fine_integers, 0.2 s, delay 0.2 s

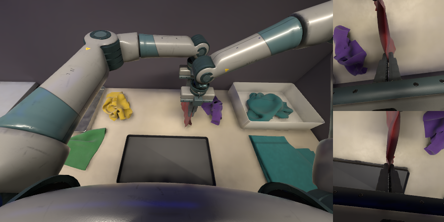R 461 -112 176, 0 0 -100, 0 -100 0, 4. L 606 -110 177, 0 0 -100, 0 100 0, 4. Base. Camera 129 1 681, 56 2 -83, 3 -100 0
46107,-11167,17623,-31403,50,62,353,60629,-10984,17666,-43,31374,6,375,0,0,0

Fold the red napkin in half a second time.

46084,-11094,17638,-31413,46,59,482,60608,-10967,17666,-49,31374,7,603,-1,17,-1
